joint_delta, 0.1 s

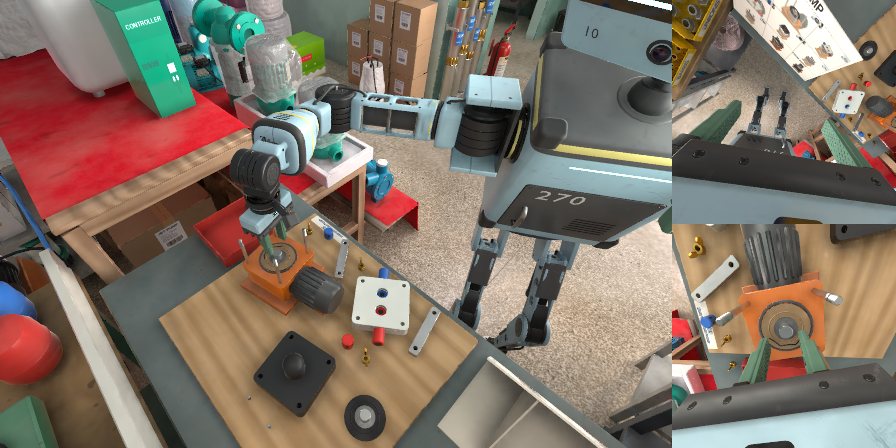R joints 115 97 -87 91 90 -97 -81, 343 -645 160, 0 1 -100, 97 -26 0, 39. L joints 150 0 -81 59 121 -115 69, 431 -21 480, 0 0 -100, 0 -100 0, 110. Torso joints 445. Base. Camera 782 -348 772, -64 -22 -74, -28 96 -3

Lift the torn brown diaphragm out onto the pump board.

R501503465501500534523500 L498500499501500501500500 B500500500
